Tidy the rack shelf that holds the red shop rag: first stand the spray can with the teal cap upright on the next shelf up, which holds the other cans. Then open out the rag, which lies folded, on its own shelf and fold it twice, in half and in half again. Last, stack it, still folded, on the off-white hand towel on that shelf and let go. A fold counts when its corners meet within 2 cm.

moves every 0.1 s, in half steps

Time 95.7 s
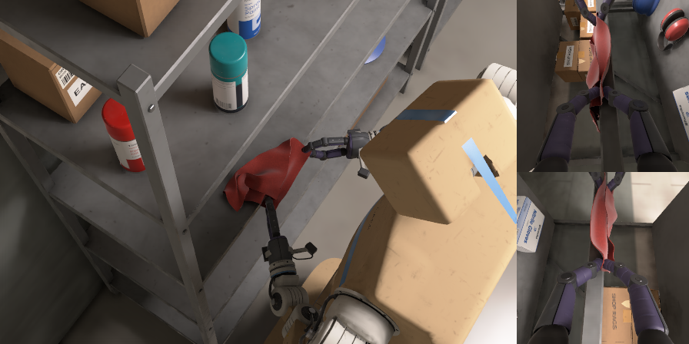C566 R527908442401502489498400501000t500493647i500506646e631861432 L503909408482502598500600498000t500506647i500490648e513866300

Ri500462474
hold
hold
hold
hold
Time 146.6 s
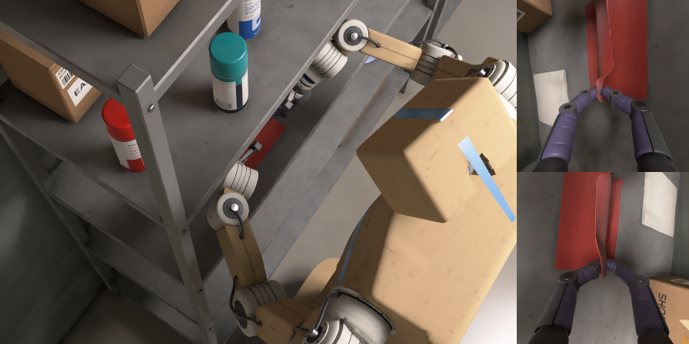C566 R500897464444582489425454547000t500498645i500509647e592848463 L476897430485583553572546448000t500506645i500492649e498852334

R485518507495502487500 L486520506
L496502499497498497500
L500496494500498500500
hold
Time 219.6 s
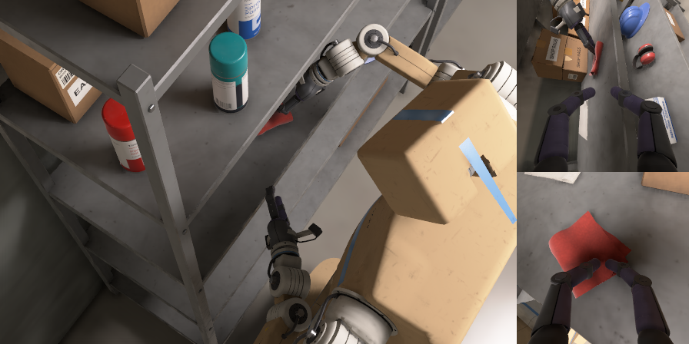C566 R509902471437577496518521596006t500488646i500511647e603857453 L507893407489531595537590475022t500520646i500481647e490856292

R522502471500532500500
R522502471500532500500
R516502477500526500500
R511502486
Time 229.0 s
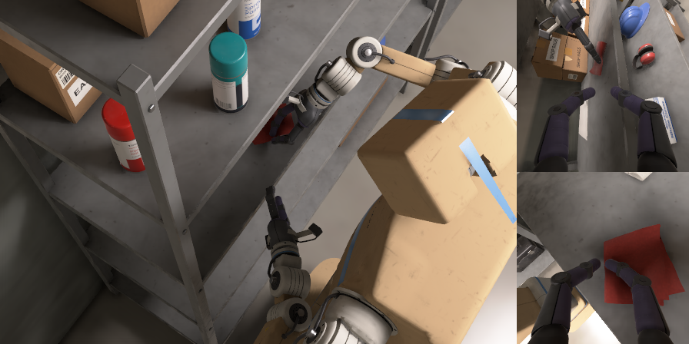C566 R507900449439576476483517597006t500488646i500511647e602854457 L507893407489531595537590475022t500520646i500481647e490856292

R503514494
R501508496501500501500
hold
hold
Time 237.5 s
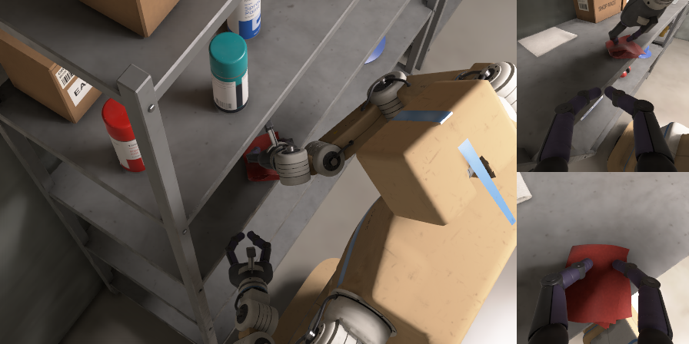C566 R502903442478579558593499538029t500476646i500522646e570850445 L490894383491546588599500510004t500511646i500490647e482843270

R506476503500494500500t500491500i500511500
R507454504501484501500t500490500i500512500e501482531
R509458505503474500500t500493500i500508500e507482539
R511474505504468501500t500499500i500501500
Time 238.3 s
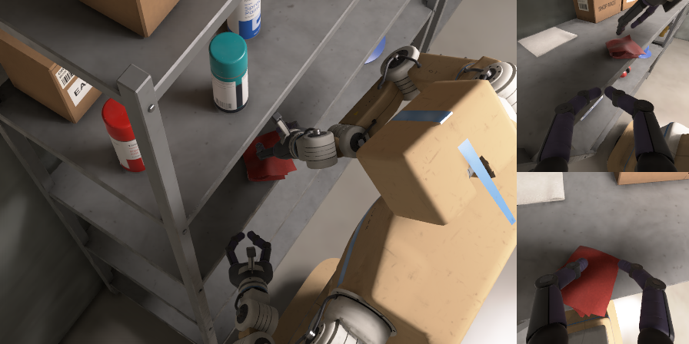C566 R504894444458576550574497567046t500469646i500531647e579846459 L490894383491546588599500510004t500511646i500490647e482843270

R510488507504462501500
R513488507506464500500
R516490504510466501500
R516492501513466504500
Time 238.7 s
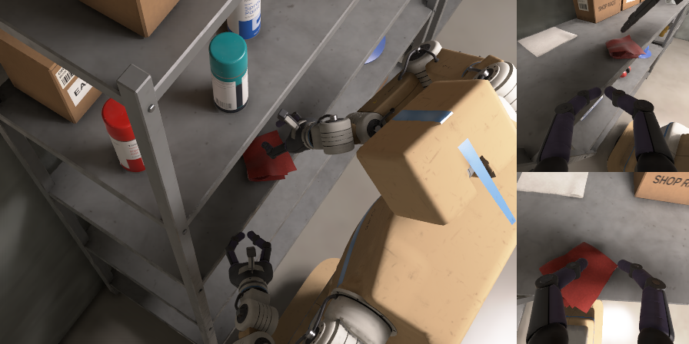C566 R506892445445574539550493586045t500469646i500531647e591847464 L490894383491546588599500510004t500511646i500490647e482843270

R517492500517468505500
R520494497518468504500
R520494497518468504500
R522494494517468502500
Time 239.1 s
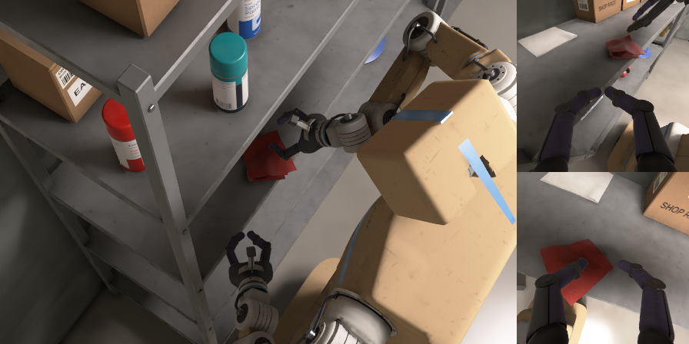C566 R509891445433567533528482594045t500469646i500531647e588833474 L490894383491546588599500510004t500511646i500490647e482843270

R524494498518470501500e469452518
R524496498520470502500e493482507
R523494499518470504500e526506505
R523494499520468505500e547510509
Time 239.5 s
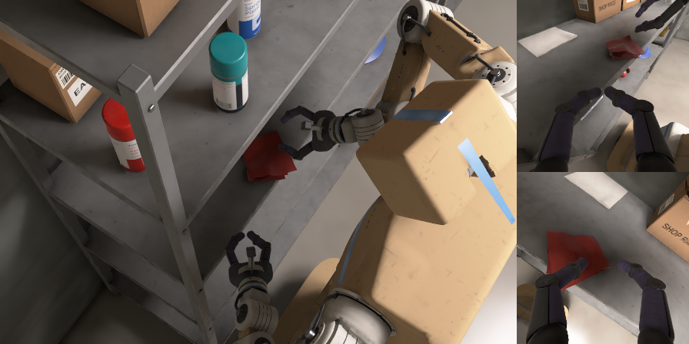C566 R513890445426562525506469595045t500469646i500531647e587828477 L490894383491546588599500510004t500511646i500490647e482843270

R521494498520468505500e557508510
R518494498521468504500e561502511
R520496497520470505500e557504507
R521496495521472506500e551506504
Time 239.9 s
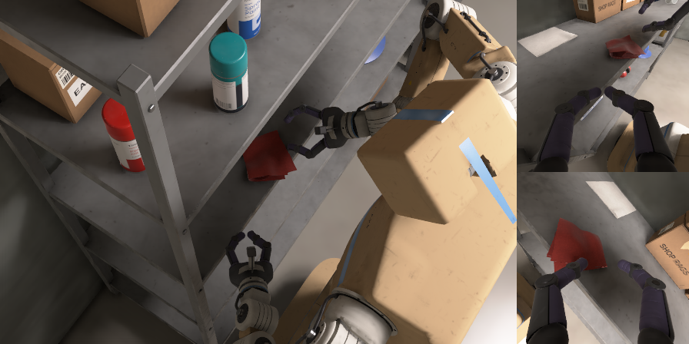C566 R516889444420557517488456589045t500469646i500531647e599829479 L490894383491546588599500510004t500511646i500490647e482843270

R521500492524474509500e549518494
R521504490526478513500e548528485 L503498500
R522506488527478515500e538526483 L507500510
R522506491527478515500e524516489 L513504521500498500500
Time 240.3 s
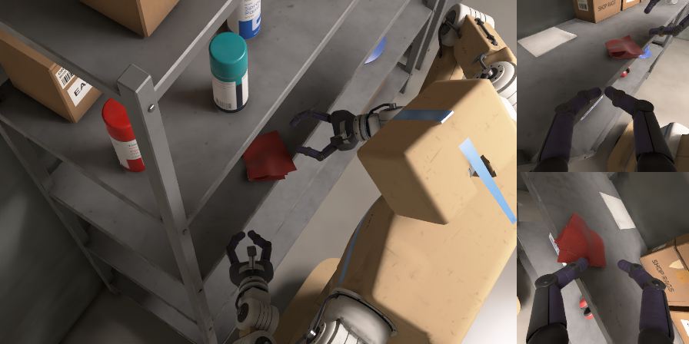C566 R521889442412547511476437574045t500469646i500531647e609834477 L491894384491546588599500510004t500511646i500490647e482843271

R521506490527478515500 L515506528
R520506491527480515500e522512491 L515506528
R521506490527478515500e529510489 L515506528500498500500
R522506488527478515500 L516506526
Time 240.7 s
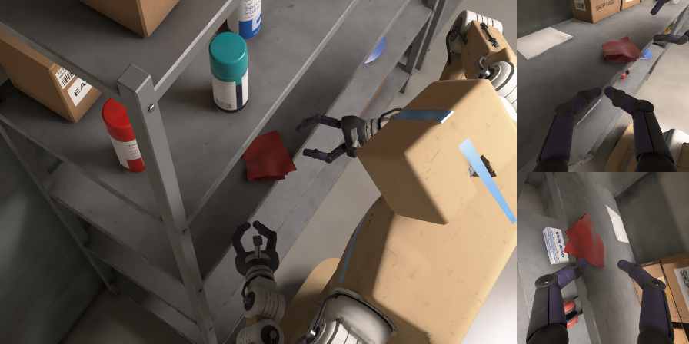C566 R525891440407536504472421555045t500469646i500531647e614836475 L494896390489547588599500512004t500511646i500490647e484848277

R521504490526480513500 L516504526500498500500
R521506490527480515500 L516506526500498500500
R518512490526480516500 L516506526500498500500
R515518487527482518500 L516506526500496500500
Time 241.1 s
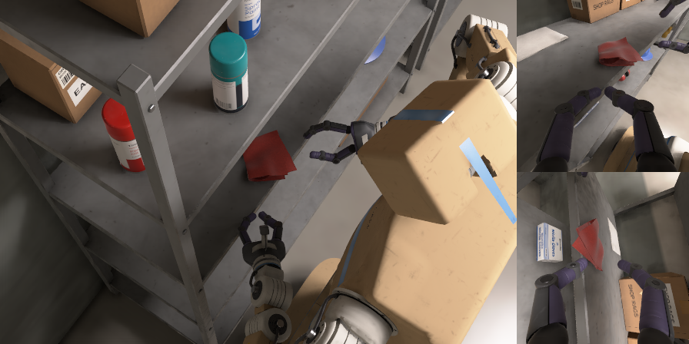C566 R529893438403525496475409534045t500469646i500531647e616838473 L497898397488547588599500513004t500511646i500490647e487852282

R514526483529486519500 L515504528
R509532481528490523500e507550455 L515506525
R505536483526494522500e511554445 L515506525500498500500
R502542483525494521500e501556438 L516506526
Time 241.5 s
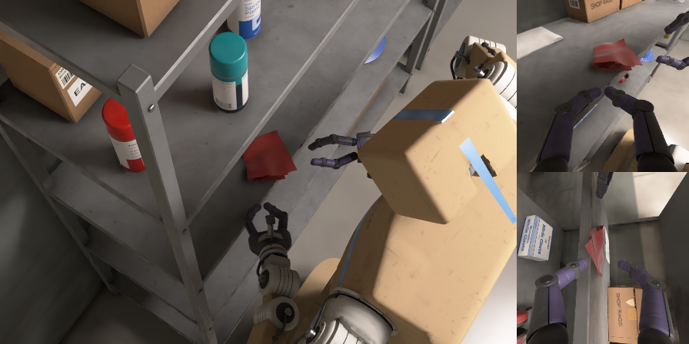C566 R531900435401511491488401512045t500469646i500531647e617847464 L500900403487547587599500515004t500511646i500490647e490856289

R494542486522496518500e491554434 L516504526500498500500
R487542490516500512500e488548434 L513504524
R491526495e493528458 L509502514500498500500
hold
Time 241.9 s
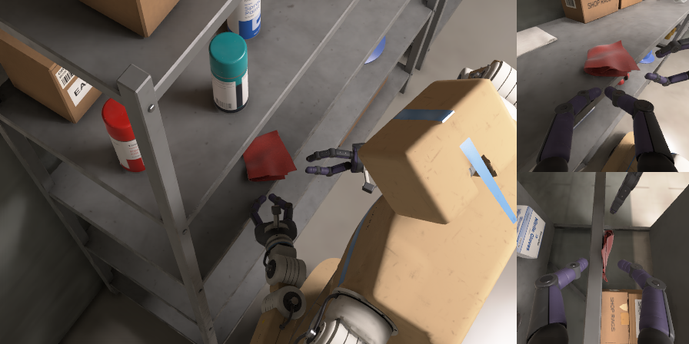C566 R529908433401501490499400500045t500469646i500531647e616857452 L503901408486547587599500516004t500511646i500490647e493858294

R500498500500500500500
R500498500
hold
R500498497t500506500i500494500
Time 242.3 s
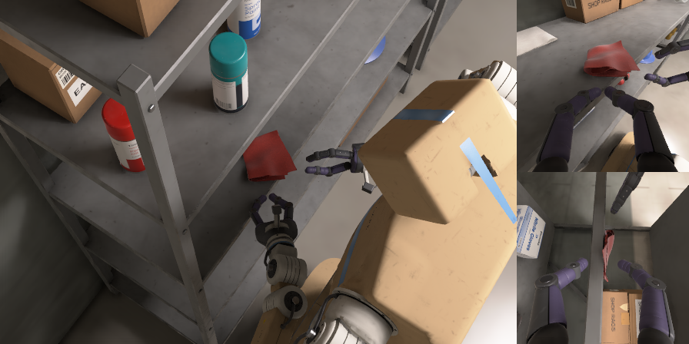C566 R529908433401501490499400501045t500469646i500531647e615857451 L503901408485547587599500516004t500511646i500490647e494859294

R490496496t500512500i500488500
R477496495501502499500t500506500i500494500
R473496496t500507498i500488497
R477496495t500504500i500495500
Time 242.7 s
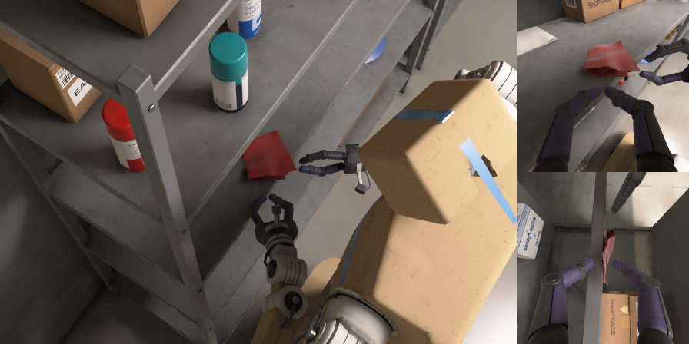C566 R525908433400502491498400500023t500479645i500519646e613857451 L503901408485547587599500517004t500511646i500490647e493859294

R479496496t500509497i500488496
R479496496t500501501i500500501
R479498496t500506498i500490497
R483498498t500497502i500504502
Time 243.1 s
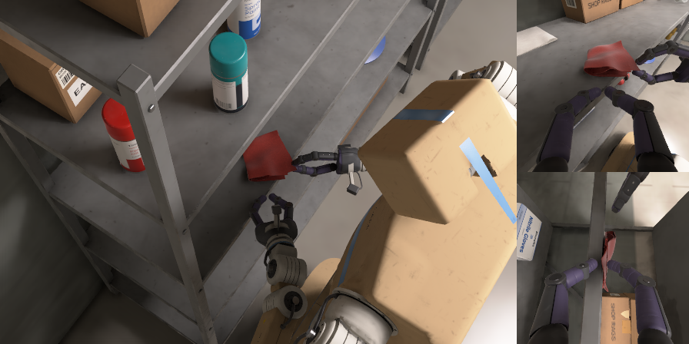C566 R520908432400502491498400500013t500484645i500514645e610858451 L503901408485547587599500517004t500511646i500490647e494859294

R491496497t500498501
hold
hold
R501498499
Rt500505500i500496500
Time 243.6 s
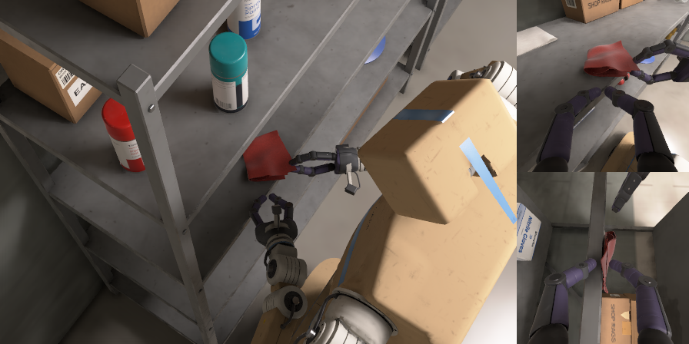C566 R519908432400502491498400500018t500482646i500517646e610858451 L503901408485547587599500517004t500511646i500490647e494859294

hold
Rt500505500i500496500
Rt500505500i500496500
Rt500505500i500496500
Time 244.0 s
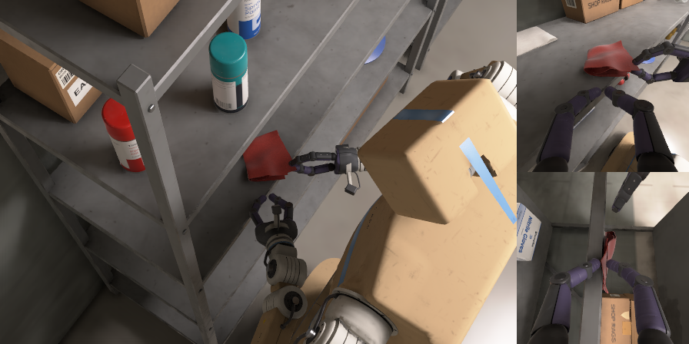C566 R519908432400502491498400500007t500489646i500512646e610858451 L503901408485547587599500517004t500511646i500490647e494859294

Rt500505500i500496500
Rt500505500i500495500
Rt500505500i500495500
Rt500505500i500495500
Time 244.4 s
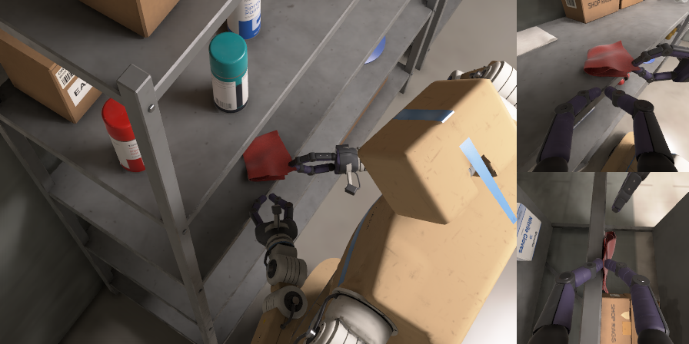C566 R519908432400502491498400500000t500493646i500509647e610858451 L503901408485547587599500517004t500511646i500490647e494859294

Rt500506500i500494500
Ri500493499
Ri500491499
Rt500513494i500481491
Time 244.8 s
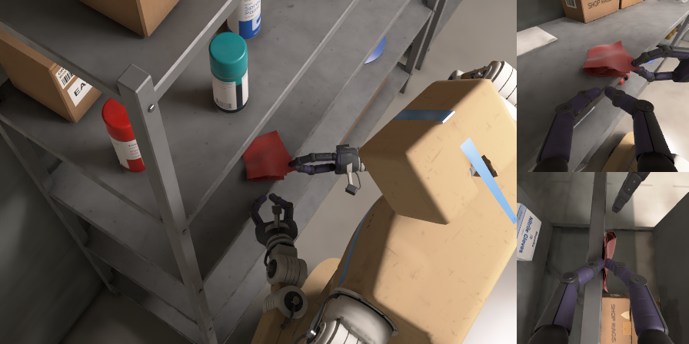C566 R519908432400502491498400500000t500495648i500508649e610858451 L503901408485547587599500517004t500511646i500490647e493858294

Rt500523487i500468480
Rt500530480i500458469
Ri500459470
Ri500460471
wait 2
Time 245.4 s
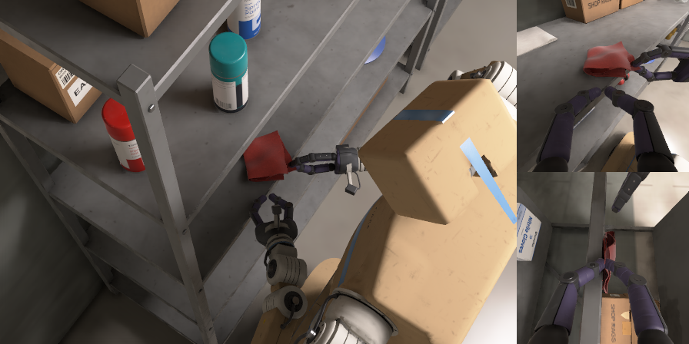C566 R519908432400502491498400500000t500497647i500507648e610858451 L503901408485547587599500517004t500511646i500490647e493858294

R497484497
R494472494501498501500
R493466493
R493468490t500526484i500462474
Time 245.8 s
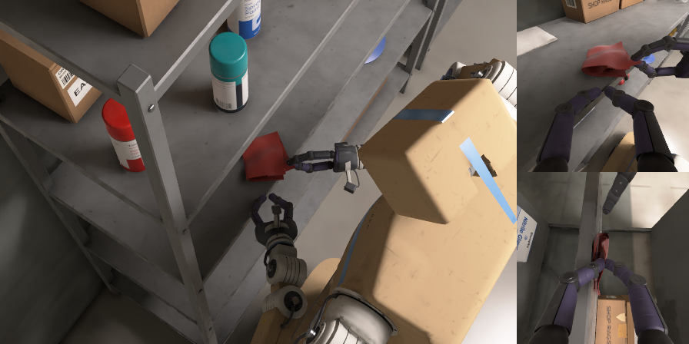C566 R518902431401502490498400500000t500497647i500507648e610856455 L503901408485547587599500517004t500511646i500490647e493858294

R493468490t500520489i500469482
R493466487t500515492i500477488
R491468489
R490472490
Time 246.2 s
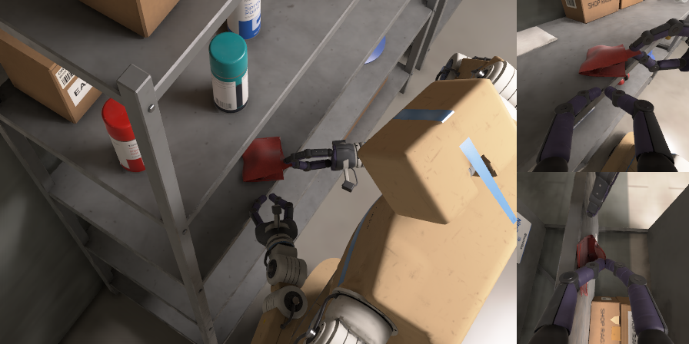C566 R516896429401502490498400500000t500496647i500507648e610853459 L503901408485547587599500516004t500511646i500490647e494859294

R493480493
hold
hold
hold
R497488497501500490500 L504500507
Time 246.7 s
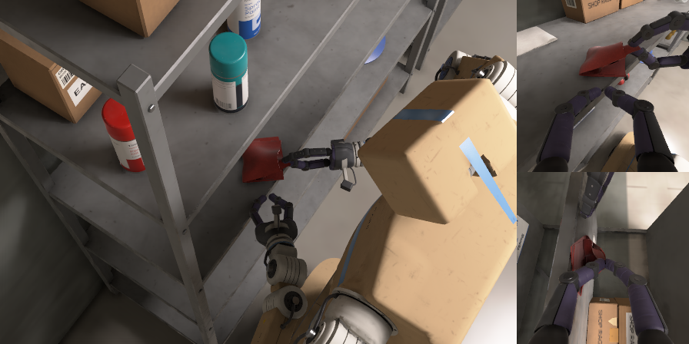C566 R515895429401502490498400499000t500496647i500507648e610852460 L503901408485547587599500516004t500511646i500490647e494859294

R491480495502500480500e491468538 L509500517501500501500
R490478493504500476500 L510500521
R489478495504500476500 L509502520503500500500
R489476495502500474500 L509500520
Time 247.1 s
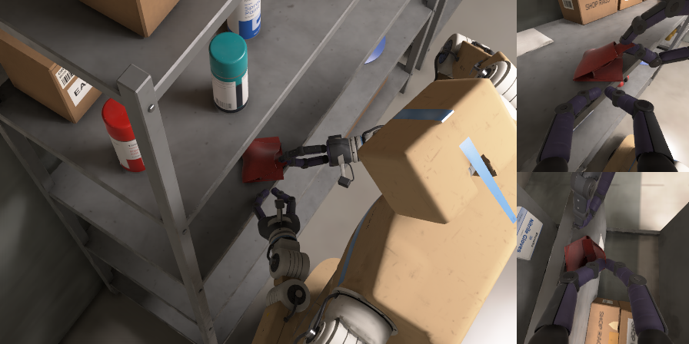C566 R513891428402518491482402498000t500497647i500507648e608845468 L504902413485546588599500516004t500511646i500490647e496860298

R487476493501500476500 L509500517503500500500
R486478492502500477500t500517491i500475486 L506498511
R486480495502500477500t500515492i500476487 L503498503
R493488496502500486500i500476488
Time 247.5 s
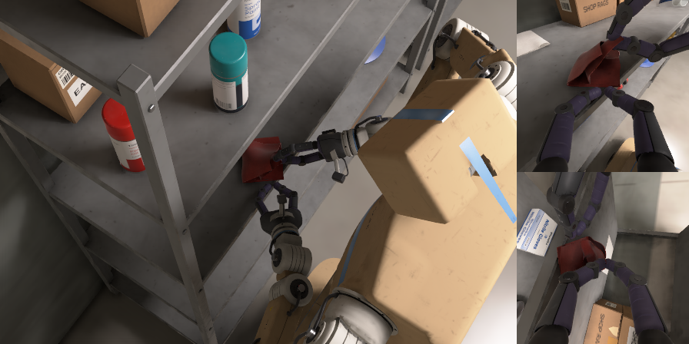C566 R510887428407535491465406497000t500497647i500508648e606839473 L505902416485545588599500517004t500511646i500490647e497861301

Rt500516491i500474486 L501498496
Rt500515493i500476488
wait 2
Rt500515492
hold
